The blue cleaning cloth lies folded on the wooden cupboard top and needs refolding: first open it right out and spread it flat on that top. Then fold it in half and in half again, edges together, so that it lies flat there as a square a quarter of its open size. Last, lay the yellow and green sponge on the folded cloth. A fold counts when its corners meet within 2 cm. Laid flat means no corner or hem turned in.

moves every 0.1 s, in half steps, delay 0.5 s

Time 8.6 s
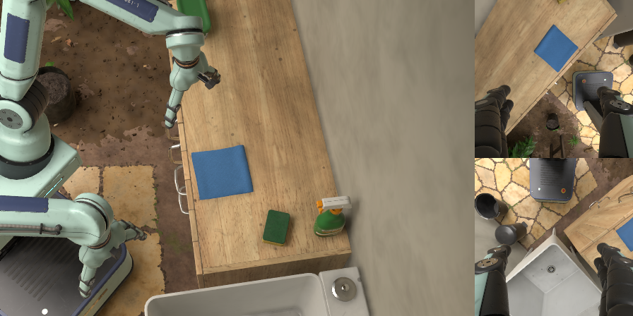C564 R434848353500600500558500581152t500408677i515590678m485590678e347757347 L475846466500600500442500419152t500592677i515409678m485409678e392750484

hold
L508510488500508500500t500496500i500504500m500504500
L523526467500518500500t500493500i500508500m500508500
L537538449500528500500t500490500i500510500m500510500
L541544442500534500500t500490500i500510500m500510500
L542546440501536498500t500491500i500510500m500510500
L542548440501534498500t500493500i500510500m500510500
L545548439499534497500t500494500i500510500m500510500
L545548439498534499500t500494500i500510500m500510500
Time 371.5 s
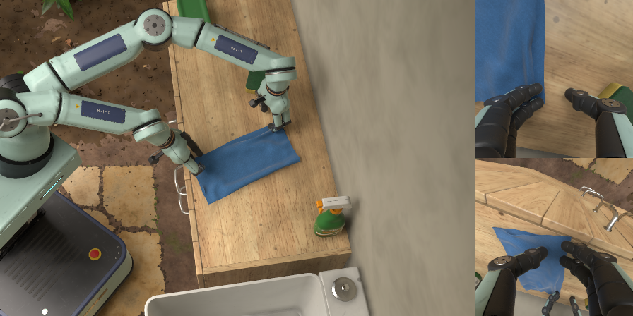C564 R476912452543590507457513590022t500478676i515523679m485521678e368810431 L532915494496600506447492584040t500532677i515469678m485469679e450829508

R500484500 L500472500
hold
hold
hold
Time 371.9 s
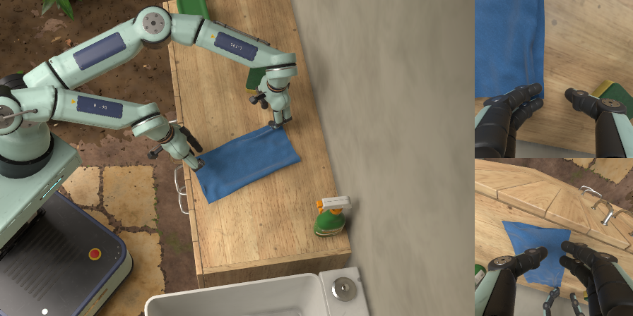C564 R476904452543590507457513589022t500478676i515522678m485521678e366805431 L532909495496600507447492584040t500532677i515469678m485469678e449825508

hold
R489494476501502503500t500497500i500502500m500502500 L492498485501486498500t500502500i500499500m500499500
R478486449503504503500t500494500i500505500m500506500 L486500470501470498500t500505500i500495500m500495500
R470480436503504503500t500493500i500506500m500507500 L484498464501464498500t500508500i500492500m500492500
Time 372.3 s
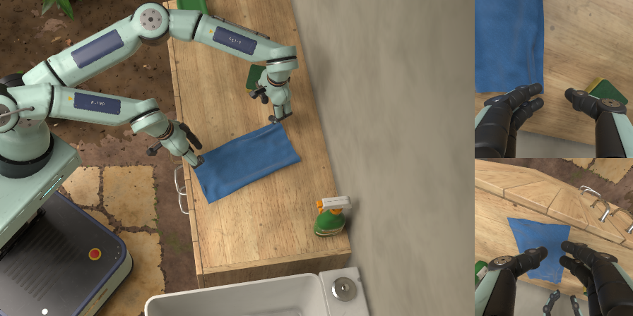C564 R476901452543590507457513589022t500478676i515522678m485521678e366804431 L532904495496600507447492584039t500532677i515470678m485470678e449823508

R470482436503504503500 L484498464499462497500t500508500i500491500m500491500
R471484438503504503500 L484500465499462497500e493500510
R472484437505504506500 L484500465499462497500e494504511
R474484435505504506500 L484498464499464497500e495504509
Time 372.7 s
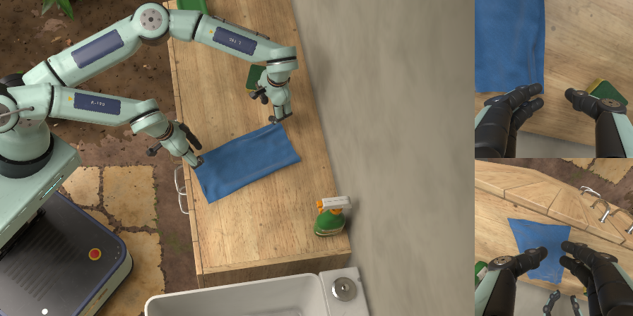C564 R475900449542591507458512590024t500476676i515523678m485522678e365800429 L531904493496600506441492580041t500533677i515469678m485469678e448822509

R477486434503504505500 L484498464499464497500
R479488435503504503500 L484500465499462497500
R483488434503504503500e505464451 L484500464499462497500
R486492431503504505500 L482500463499464497500
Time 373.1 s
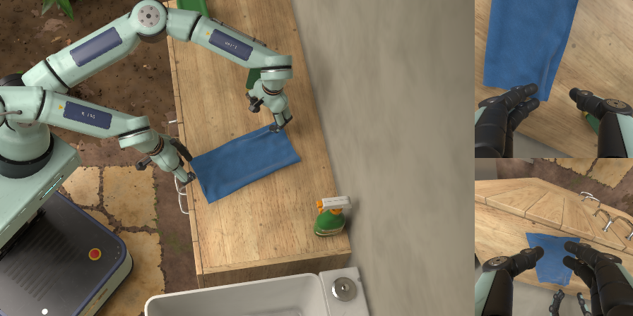C564 R468897435541591509460509591036t500470676i515528678m485529678e363788422 L528904485496600505421494561058t500541677i515460678m485460678e447822510

R489492429503504505500 L482500463499464497500
R491494430503504503500 L484500465499462497500
R493496429503504503500 L484498464499462497500e501510503
R493496429505504506500 L484498464499464497500
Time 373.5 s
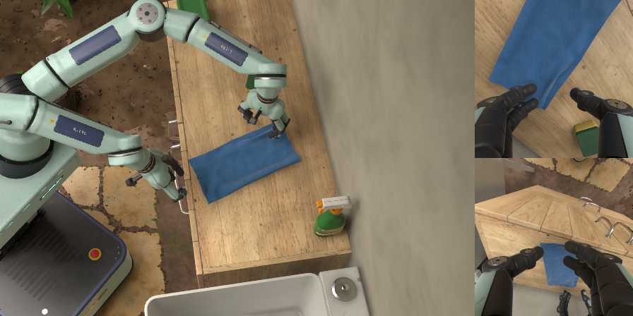C564 R464894422539592510463505593036t500470676i515528678m485529678e363780413 L524904478497600503407496537059t500541677i515460678m485459678e446822511

R493496431505504506500 L484500464499464497500
R493496429503504503500 L484500464498462499500
R493496429503504503500 L484500464499462497500
R495496429503504503500 L484500464499464497500
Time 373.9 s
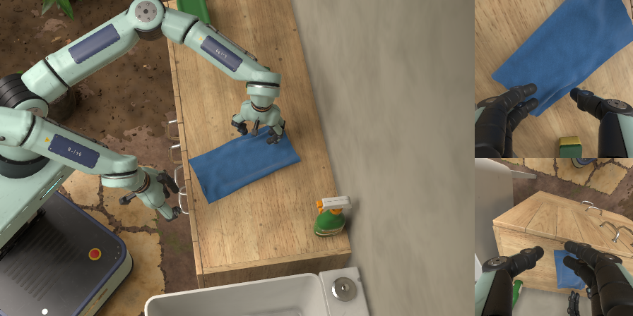C564 R461892407537592512465502594036t500470676i515528678m485529678e365775402 L521904470498600502401498510059t500541677i515460678m485459678e446822512

R493496429503504503500 L484500465499464497500e502510501
R494496433503504503500 L484500465499466497500e505510497
R495498442503504503500 L486500470501470498500e503510499
R498498466 L493498483500482500500e503504497
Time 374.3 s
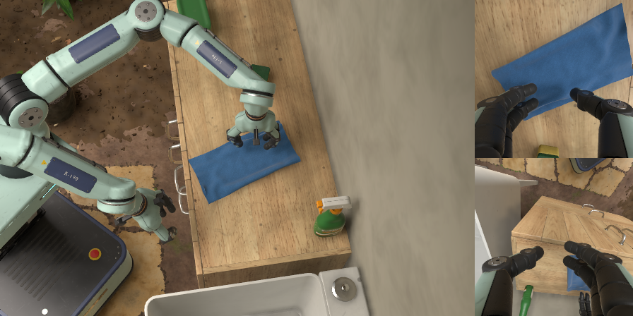C564 R460891392534593513468498595036t500470676i515528678m485529678e367772392 L518904462499600501401499483059t500541677i515460678m485459678e446823512

L497500495
hold
R497500501
hold
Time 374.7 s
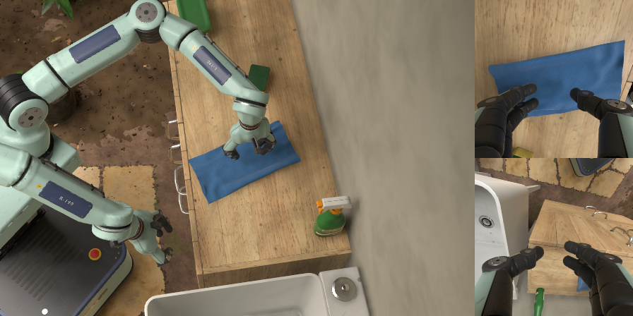C564 R459891378533593515471495596036t500470676i515528678m485529678e368771382 L514904455501600501409502458059t500541677i515460678m485459678e447824512

hold
L498520499
L498542499
L498550499498500499500
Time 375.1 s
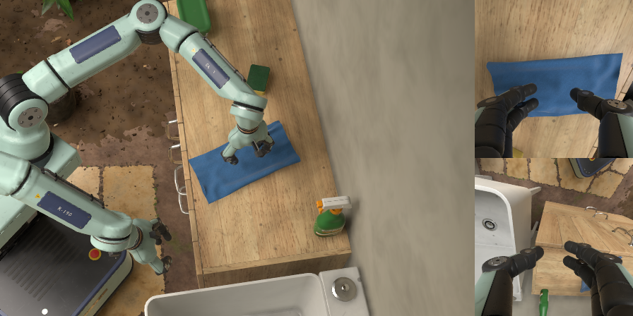C564 R458891375532593515471494596036t500470676i515528678m485529678e368770382 L514904454501600501411501454059t500541677i515460678m485459678e447825512

L500544500
L498534499
L500524500
L500512500e502516501
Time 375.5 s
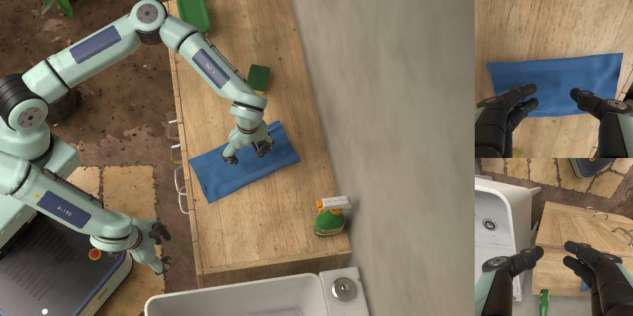C564 R458890375532593515471495596036t500470676i515528678m485529678e368770382 L513907454501600501411501454059t500541677i515460678m485459678e447827512

L500508500t500498500i500502500m500502500
L500508500t500497500i500503500m500503500
Lt500490498i500508499m500508499
Lt500483497i500512498m500512498
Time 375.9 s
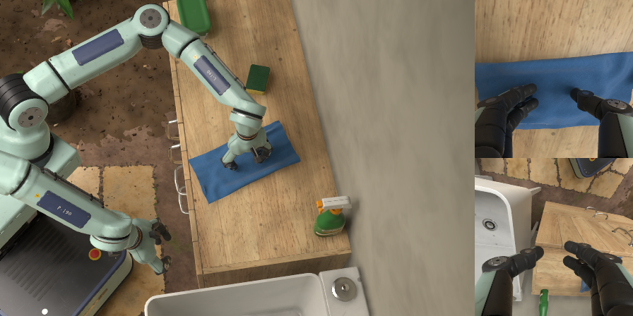C564 R458890375532593515471495596036t500470676i515528678m485529678e368770382 L513915454501600500411501454059t500541677i515460678m485459678e447831512

R502500501 Lt500481495i500515497m500515497
Lt500484496i500513497m500514497
Lt500493499i500508499m500508499
Lt500500502i500503501m500503501
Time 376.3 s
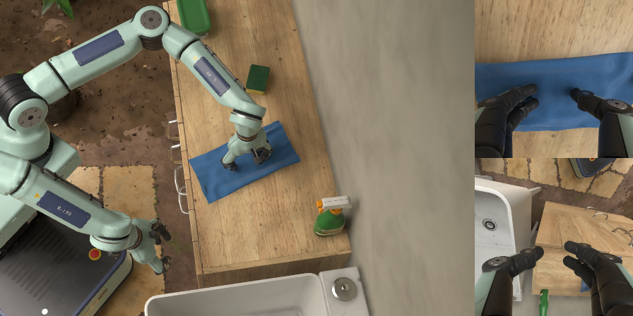C564 R458890375532593515471495596036t500470676i515528678m485529678e368770382 L513915454501600500411501454057t500541676i515461678m485461678e447832512

Li500500502m500500502
Lt500505503i500498502m500498502
Lt500506503i500496502m500497502
Lt500507503i500495502m500495502
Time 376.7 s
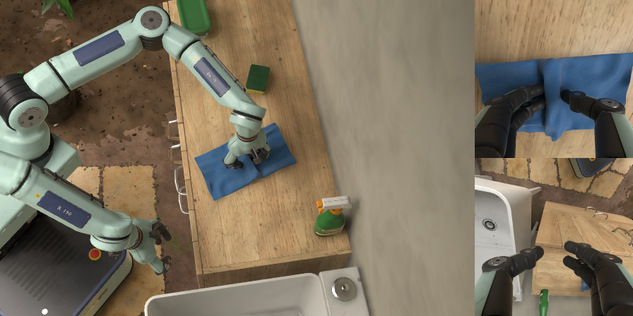C564 R458891375532593515471495596036t500470676i515528678m485529678e368770382 L514916454501600500411501454020t500520672i515477675m485477675e448833512

Lt500504502i500498501m500498501
Lt500501501
L498506499501500498500t500495499i500505499m500504499
Lt500487496i500512497m500511497
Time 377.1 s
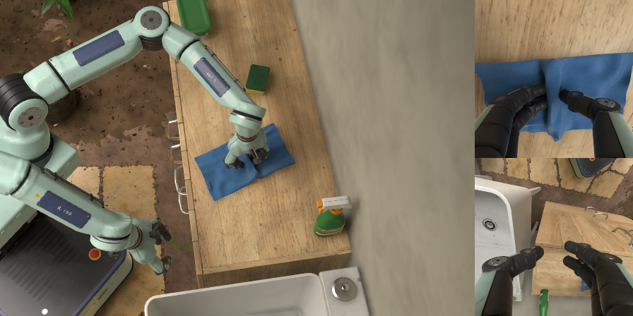C564 R458890375532593515471495596036t500470676i515528678m485529678e368770382 L514916454501600500411501454020t500521674i515478676m485478676e447832512

Lt500478491i500519494m500518494
Lt500478490i500519493m500519494
Lt500484493i500514495m500515495
Li500513495
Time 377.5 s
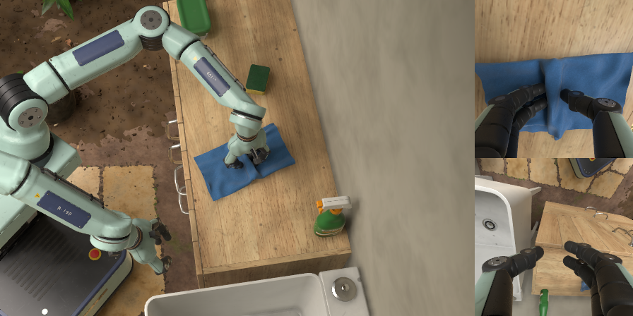C564 R458890375532593515471495596036t500470676i515528678m485529678e368770382 L513916454502600500411502454022t500522675i515477677m485476677e447832513

L500500500503500499500t500486494i500514495m500512496
Lt500485493m500513495
Lt500484492i500515494m500514494
L500502500501500498500t500483492i500516494m500515494
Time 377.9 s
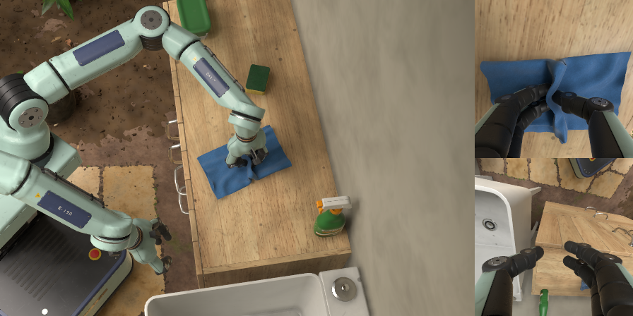C564 R458890375532593515471495596036t500470676i515528678m485529678e368770382 L513916454502600500411502454000t500507670i515489674m485490674e447833513

hold
hold
Lt500482491i500517493m500516494
Lm500516493
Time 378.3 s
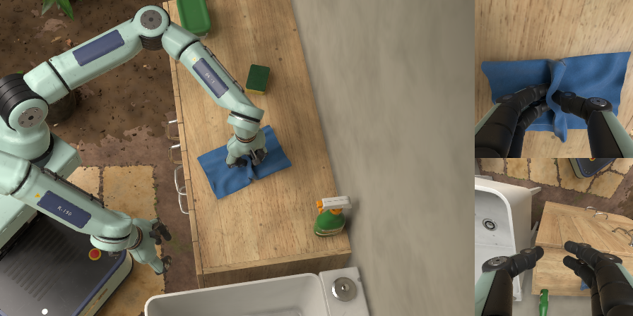C564 R458890375532593515471495596036t500470676i515528678m485529678e368770382 L513916454503600501411503454000t500507671i515489675m485490675e447832513

Li500518492
Lt500481490m500517493
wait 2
L501484503m500517492
L501466503499500504500
L502456501i500519492
L500456500499500504500
L500472500t500480489
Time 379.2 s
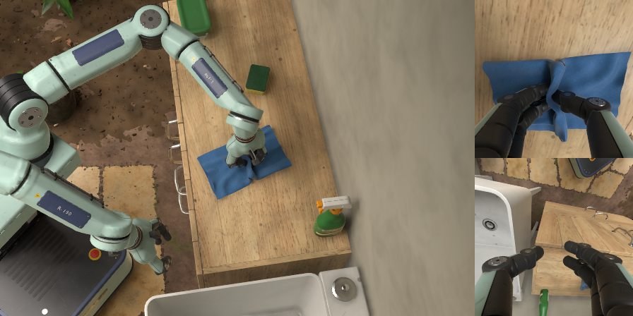C564 R458890375532593515471495596036t500470676i515528678m485529678e368770382 L513916454504600502411504454000t500507673i515490676m485490676e447832513

Li500519491
hold
hold
hold
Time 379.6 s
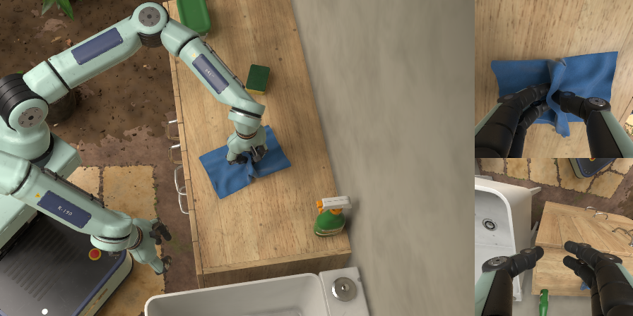C564 R458891375532593515471495596036t500470676i515528678m485529678e368770382 L514909454502600501411502454000t500507673i515490676m485490676e447826512

hold
L511472493500508500500e506492489
L523442486500514500500
L531422481500518500500
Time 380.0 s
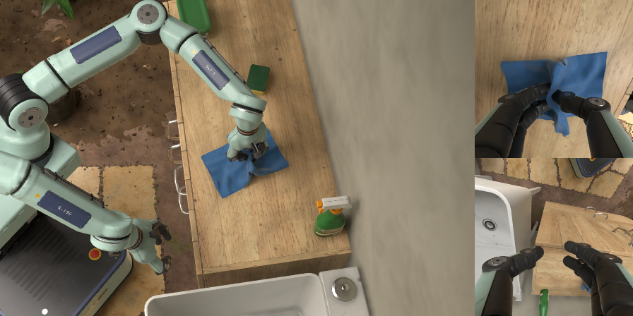C564 R458890375532593515471495596036t500470676i515528678m485529678e368770382 L514907454501600501411501454000t500507673i515490677m485490676e447826512

L532418479499520502500
L534414477499522502500e513456454
L536412478500522500500e514460450
L538414479500522500500m500518492e514460443
L541422482500522500500e518464436
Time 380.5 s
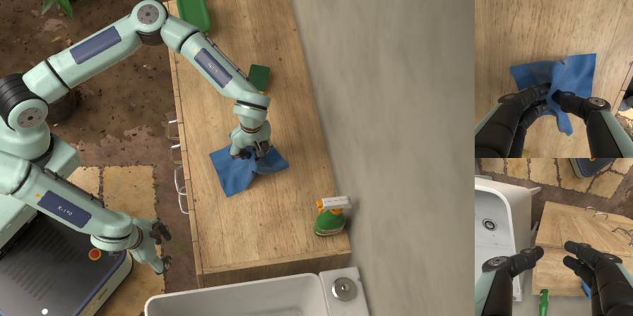C564 R458890375532593515471495596036t500470676i515528678m485529678e368770382 L518897452501600500408501462000t500507673i515490677m485490676e448820508

L553452492500514500500e523486434
L565484501500506500500e528510431
L560516504
L539544504
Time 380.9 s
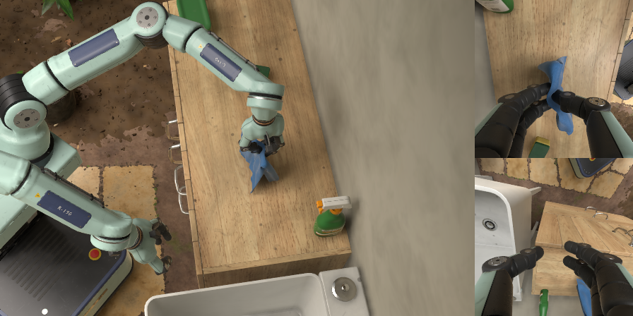C564 R458891375532593515471495596036t500470676i515528678m485529678e368771382 L525879447500600500403500477000t500507673i515490677m485490676e451811497

L504558501
L470552497
L444540491
L430534488e475506572
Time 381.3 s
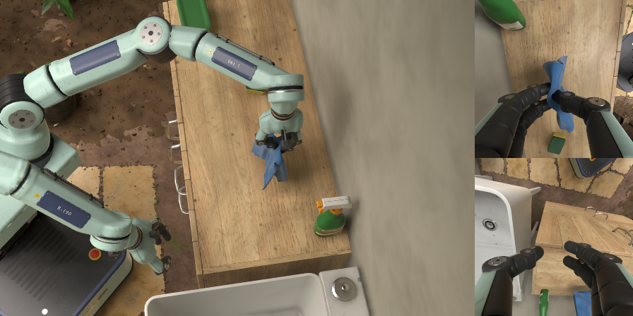C564 R458891375532593515471495596036t500470676i515528678m485529678e368770382 L537874446499600499401499484000t500507673i515490677m485491676e456812483

L422534488500502500500e475508567
L428536490502500494500e473510565
L438534491503500484500
L446532491503500478500
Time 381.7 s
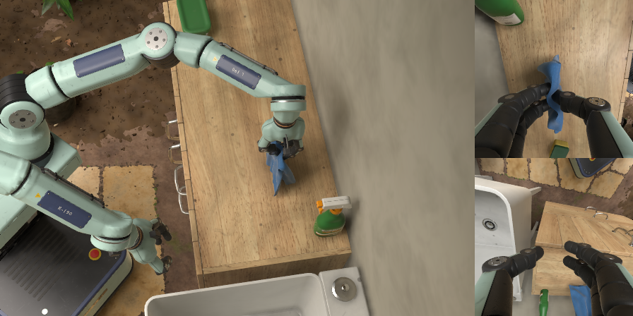C564 R458891375532593515471495596036t500470676i515528678m485529678e368771382 L533885446500600500401500484000t500507673i515490677m485491676e455815489

L446536491504500474500
L447542489505500472500
L442546490503500471500
L438550491503500470500e480520536
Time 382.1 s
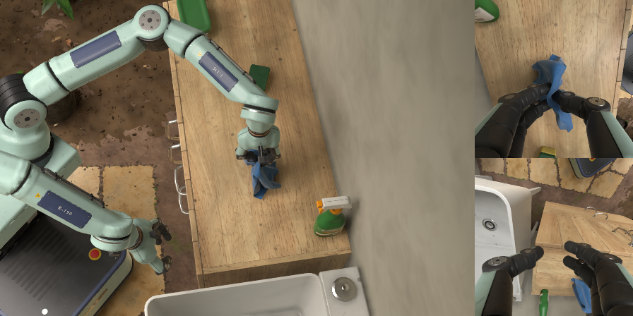C564 R458890375532593515471495596036t500470676i515528678m485529678e368770382 L518892443506600502402507484000t500507673i515490677m485491676e450817504

L434552490504500468500e488524524
L435550488505500466500e496520511
L441544488506500468500e505512497
L449536490504500474500e512514489
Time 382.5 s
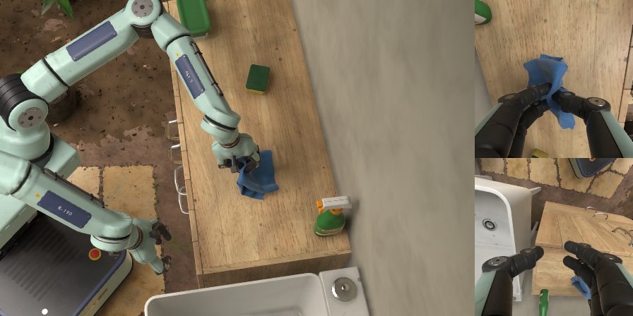C564 R458891375532593515471495596036t500470676i515528678m485529678e368770382 L508900442527596505405527484000t500507673i515490677m485491676e444818513

L466524494503500484500
hold
hold
L500500500500500500500
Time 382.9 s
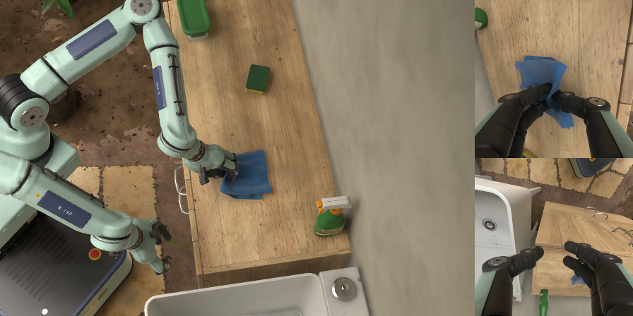C564 R458891375532593515471495596036t500470676i515528678m485529678e368771382 L495911440549587508414550486000t500507673i515490677m485491676e443822516

hold
hold
hold
hold
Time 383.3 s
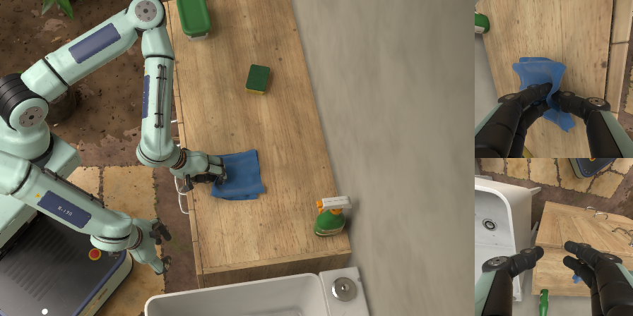C564 R458891375532593515471495596036t500470676i515528678m485529678e368770382 L491914439555583509418556487000t500507673i515490677m485491676e444824515

hold
Lt500484492i500515493m500514493
Lt500497499i500504498m500503498
Lt500510503i500494501m500493501
Lt500513504i500492502m500491502
Lt500514504i500491502m500491502
Lt500506501i500495501m500495501
Lm500499500
hold
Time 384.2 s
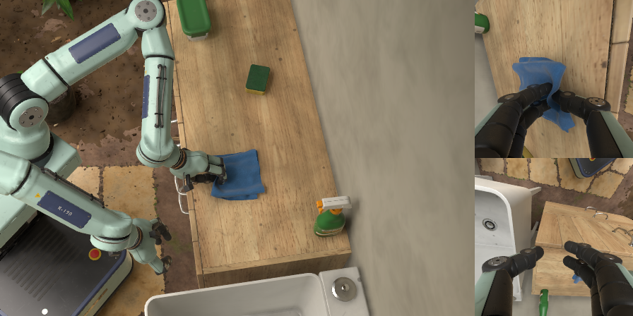C564 R458891375532593515471495596036t500470676i515528678m485529678e368770382 L491914439555583509418556487000t500509674i515489677m485489676e444824515

hold
L476494497t500504501i500498500m500498500
L454482492t500509501i500494500m500494500
L459458491t500511500i500491499m500491500
L478438495t500507500i500493500m500492500
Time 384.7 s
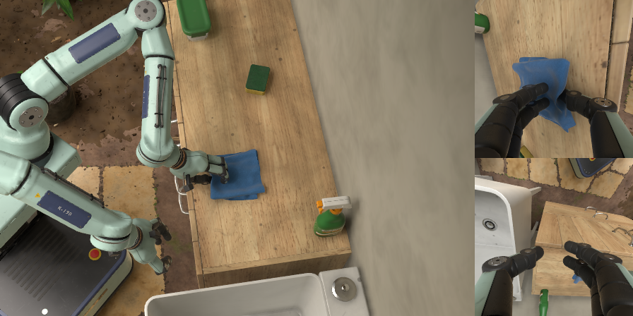C564 R458891375532593515471495596036t500470676i515528678m485529678e368770382 L491914439555583509418556487016t500519676i515481678m485481678e444824515

L494426498e479450506
L498426499i500498500
L500436500
L500450500
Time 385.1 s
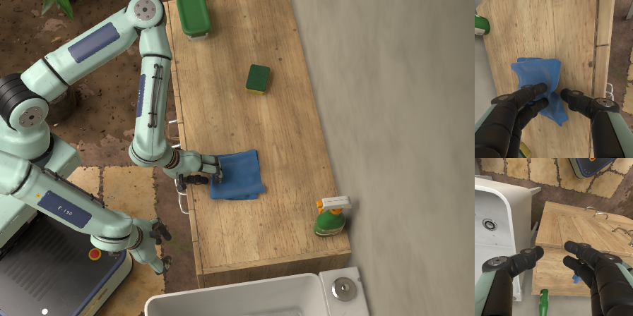C564 R458891375532593515471495596036t500470676i515528678m485529678e368770382 L484910438556583509418556487029t500527677i515476678m485476678e444820514

L500472500
hold
hold
hold
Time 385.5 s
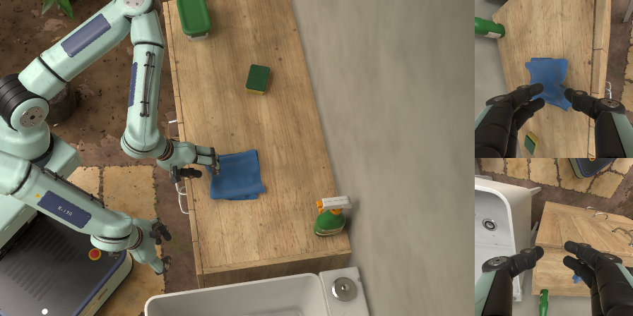C564 R458890375532593515471495596036t500470676i515528678m485529678e368770382 L483895437556583508418556487036t500530677i515472678m485471678e439809516

hold
L519504491501510509500t500501500i500498500m500498500
L539508483504518520500t500505500i500495500m500495500
L550510480504522526500t500508500i500492500m500492500e514522494
L548510480502522526500t500510500i500490500m500490500e518526491
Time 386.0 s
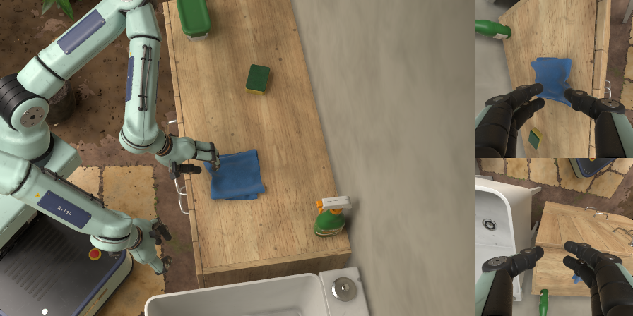C564 R458891375532593515471495596036t500470676i515528678m485529678e368770382 L483891437555583509418556487036t500530677i515472678m485471678e438807516

L546508479502524526500
L546508479503524524500
L549510478503522524500
L546512479503522524500
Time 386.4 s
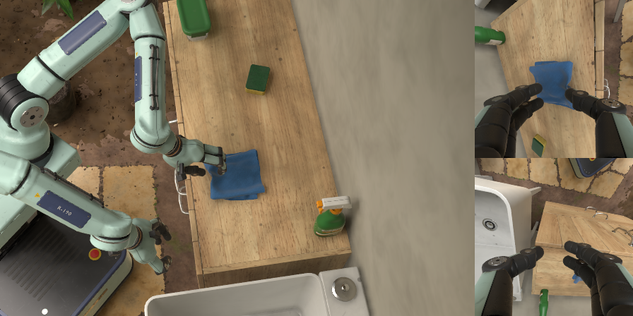C564 R458891375532593515471495596036t500470676i515528678m485529678e368770382 L489893435546589505411546497045t500535677i515467678m485467678e440809515

L544512480502522526500
L541516482502522526500e535524450
L535522484503524524500e532526453
L527530488503524524500e530526453
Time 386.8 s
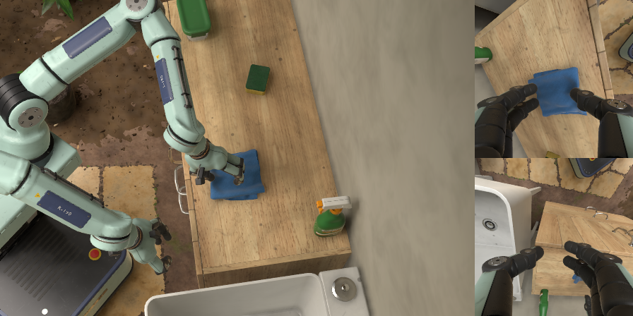C564 R458890375532593515471495596036t500470676i515528678m485529678e368770382 L499895430529596501405529513059t500541677i515460678m485460678e445812510

L517532493504520522500e524522457
L508532496503518518500e519522466
L503520499501512509500
L500508500501504503500
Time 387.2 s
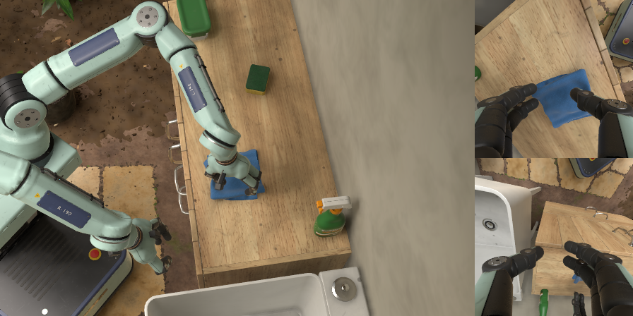C564 R458891375532593515471495596036t500470676i515528678m485529678e368770382 L507899426510599500405510529059t500542677i515460678m485460678e452817499

hold
hold
hold
hold
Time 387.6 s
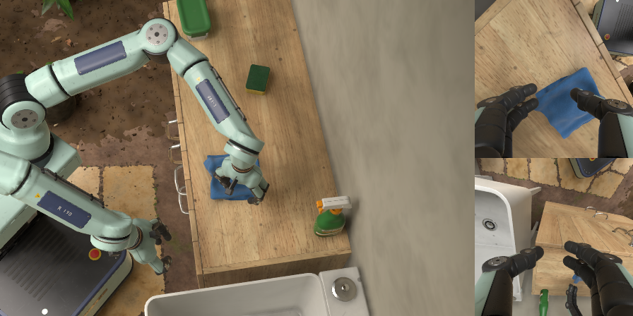C564 R458891375532593515471495596036t500470676i515528678m485529678e368770382 L509905425497600501409497542059t500542677i515460678m485460678e456821492

hold
L501498503
hold
hold
hold
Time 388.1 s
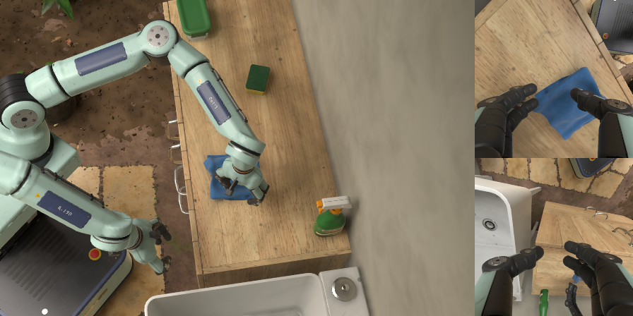C564 R458891375532593515471495596036t500470676i515528678m485529678e368770382 L509905425497600502409497542059t500542677i515460678m485460678e456821492

L501510498m500501500
L501520498499500502500
L501526498
L499526497
L499526497
